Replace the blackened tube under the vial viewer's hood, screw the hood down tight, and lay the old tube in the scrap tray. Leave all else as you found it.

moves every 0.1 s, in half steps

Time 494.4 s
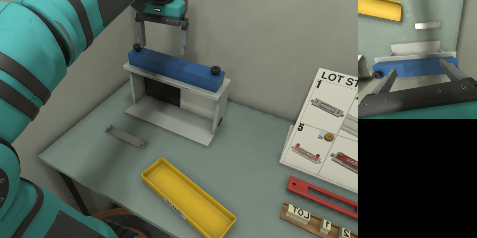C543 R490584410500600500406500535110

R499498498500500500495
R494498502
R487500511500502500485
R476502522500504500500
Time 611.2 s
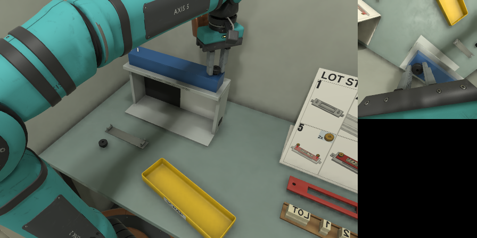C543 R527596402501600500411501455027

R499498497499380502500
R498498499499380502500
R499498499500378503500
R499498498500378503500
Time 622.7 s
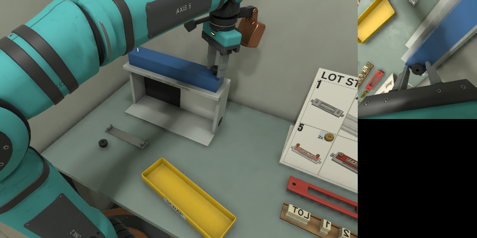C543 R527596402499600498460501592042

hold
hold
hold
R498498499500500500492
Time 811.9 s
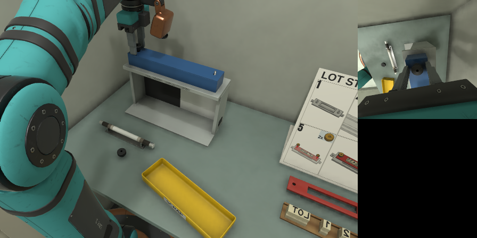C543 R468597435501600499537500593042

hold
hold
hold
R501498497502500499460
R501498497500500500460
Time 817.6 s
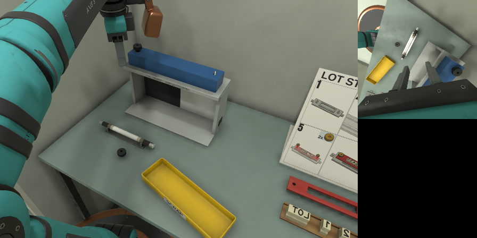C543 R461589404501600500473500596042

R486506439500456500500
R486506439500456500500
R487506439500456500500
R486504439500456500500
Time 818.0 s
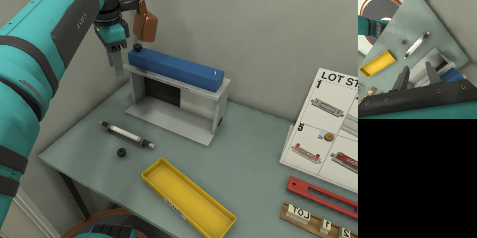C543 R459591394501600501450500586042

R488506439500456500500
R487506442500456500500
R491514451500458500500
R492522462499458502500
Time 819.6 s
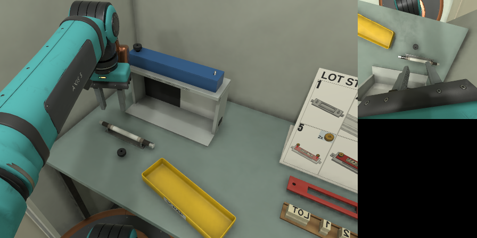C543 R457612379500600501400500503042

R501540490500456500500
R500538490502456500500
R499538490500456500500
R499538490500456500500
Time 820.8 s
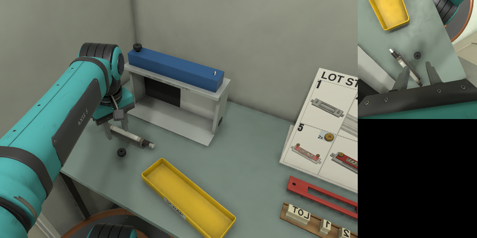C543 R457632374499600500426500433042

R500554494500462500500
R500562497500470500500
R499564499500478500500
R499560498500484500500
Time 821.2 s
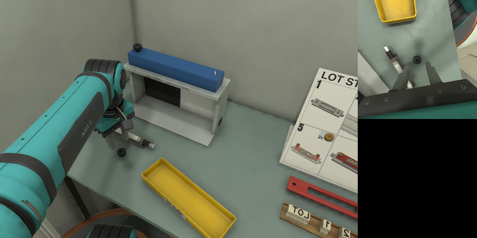C543 R457642373499600500438500421042

R499548498500488500500
R502536499500490500500
R500520500
hold
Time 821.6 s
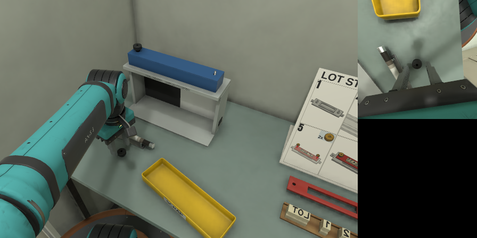C543 R457648373499600500443500418042

hold
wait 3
R501500502
hold
hold
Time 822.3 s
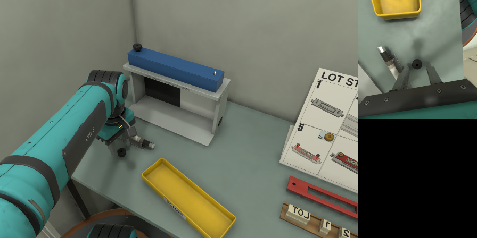C543 R457648373499600500443500418042

hold
R500502500
R500504500
R500510500
R501512502
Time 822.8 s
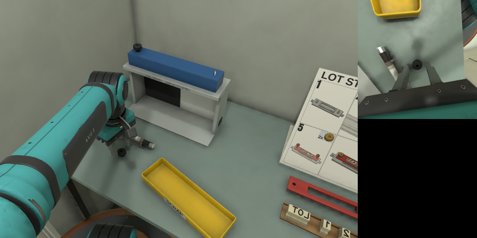C543 R457649373499600500443500418042

R501518502
R500520500
R500520500
R500518500
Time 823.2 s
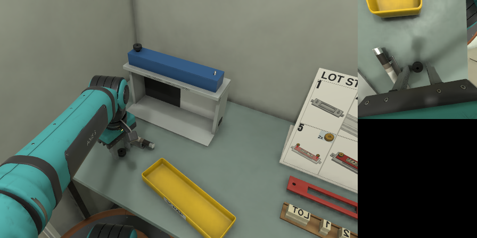C543 R457653373499600500443500418042

R500514500
R500510500
R500506500
hold
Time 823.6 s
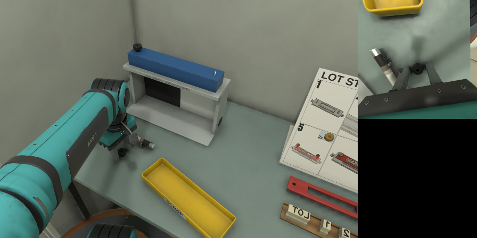C543 R457654373499600500443500418042

hold
hold
R500498500499500498493
hold
R500498500500500500493
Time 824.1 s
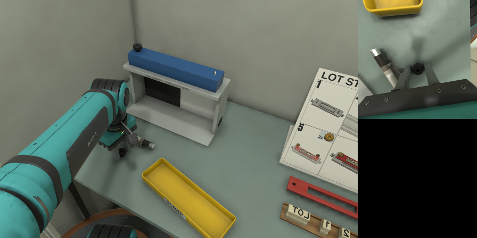C543 R458654373500600500443500418035

hold
R500500500500500500493
hold
hold
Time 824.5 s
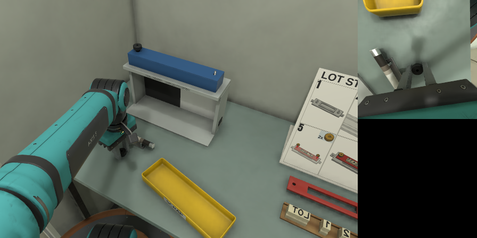C543 R458654373500600500443500418027

hold
R498492501500500500493
R498482501500500500504
R498466501
R499452498
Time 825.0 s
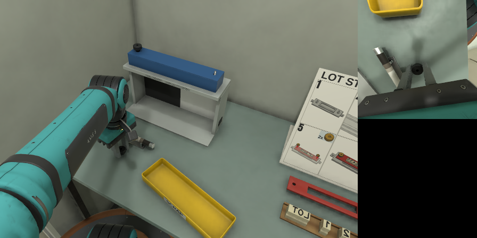C543 R457651374500600500443500418027

R500438500
R503426500
R514414502500494500500
R528408505500488500500
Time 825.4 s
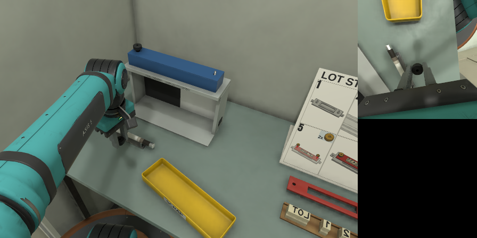C543 R459639374499600500444500417027

R542406508500480500500
R550406510499478498500
R557408512499474498500
R560408512499474498500
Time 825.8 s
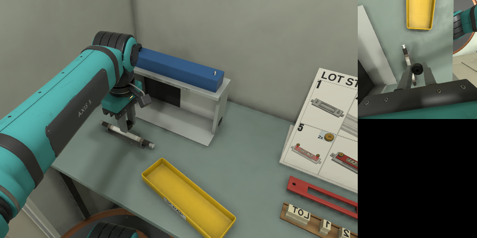C543 R467623375499600500455500411027

R560406511499474498500
R561406511499474498500
R560406509499474498500
R561406509499474498500
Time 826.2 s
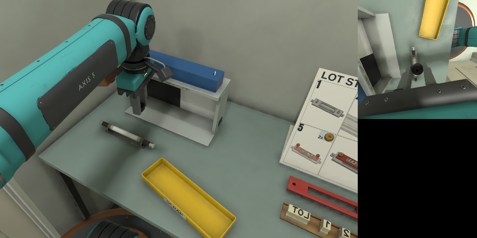C543 R477608377499600501469500405027

R560406509499474498500
R560406511499472498500
R559410513499472498500
R563416517498474498500
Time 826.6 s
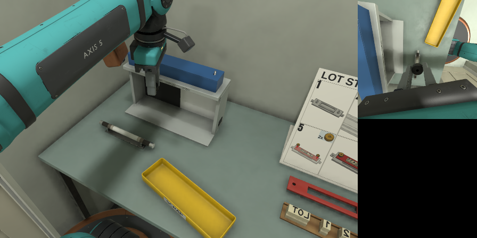C543 R486593379500600501485501401027

R572438528498476500500
R580460540498476500500
R587482549500478500500
R592492554500478498500
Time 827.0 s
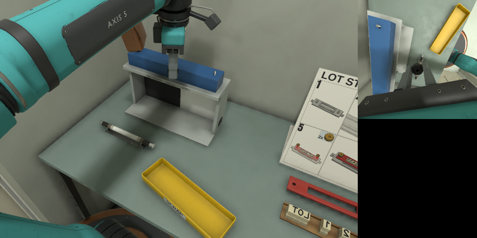C543 R499586386499600500498500400027

R594496555500478498500
R594498556500478498500
R594500557500480498500
R591502556500480498500
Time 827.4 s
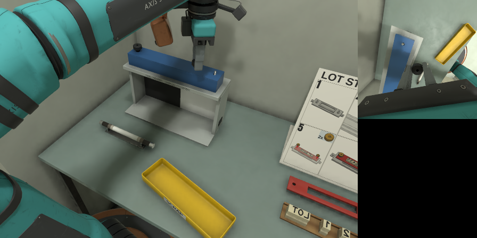C543 R515586395499600500510500401027

R582502550500480498500
R568506540500482500500
R546516527500486500500
R530526515502488500500
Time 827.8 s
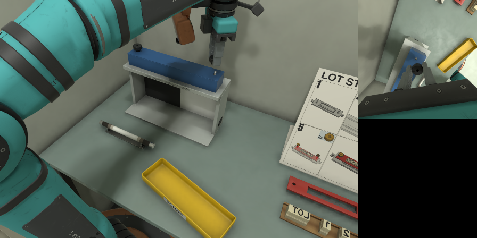C543 R526588402499600499520500402027

R513528507
R506526501500494498500
R500516500
hold
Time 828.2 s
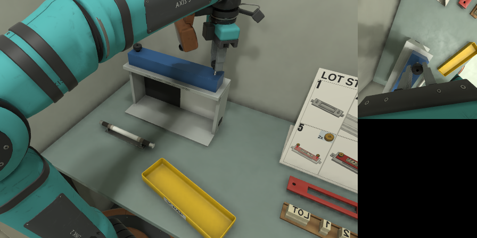C543 R527592403500600500523500403027

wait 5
R499498496
hold
hold
hold
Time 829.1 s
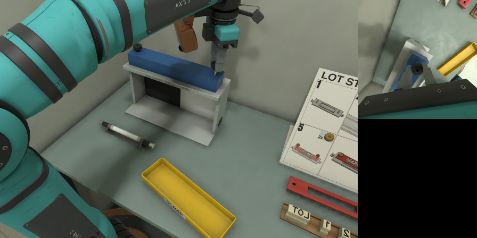C543 R527592402500600500524500403027

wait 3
R499500498
R499502498
R499504498
R500504498
hold
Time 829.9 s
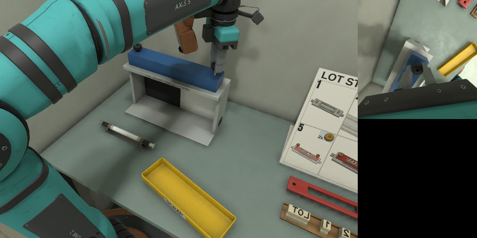C543 R527593402500600500524500403027

R499502498
R499504498
R499504498
R498504500
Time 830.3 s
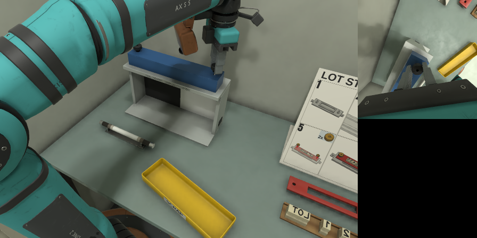C543 R527594402500600500524500403027

R498504500
R499498498
hold
hold
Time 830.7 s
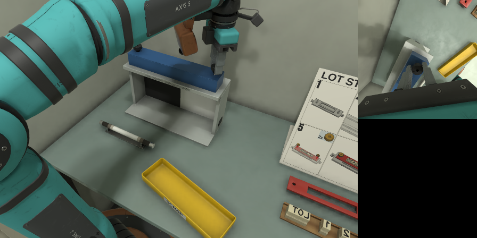C543 R528594402500600500524500403027

hold
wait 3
R498496500
hold
R498498500
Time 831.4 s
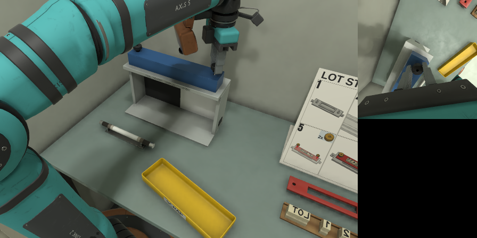C543 R527594402500600500524500403027

hold
R500500500
R500502500
R498502500
R498502500
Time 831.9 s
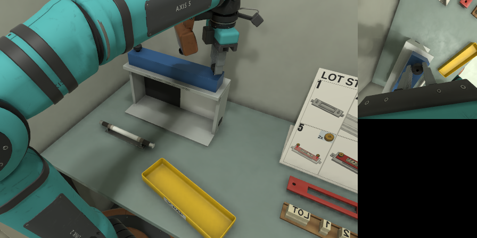C543 R528594403500600499524500403027

R499502498
R499502498
R499502498
R499502498
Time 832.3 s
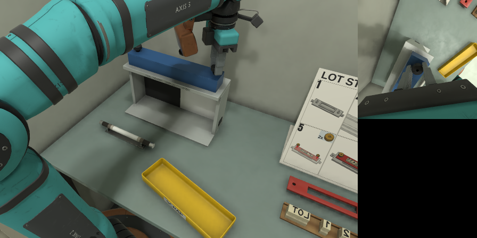C543 R528595402500600499524499403027

R498504500
hold
R499498498
R498498500
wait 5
R498498500502512500500
